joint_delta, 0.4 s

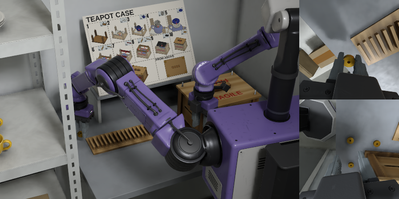R joints 146 -10 49 102 -9 -60 -34, 379 67 150, 0 0 -100, 91 40 0, 40. L joints 123 26 -2 68 1 -62 -34, 578 454 57, 0 0 -100, -60 -80 0, 24. Torso joints 729. Base. Camera -871 628 1133, 80 -24 -54, -28 -96 1

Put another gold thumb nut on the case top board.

R378447447485371622378500 L501500500501500500500476
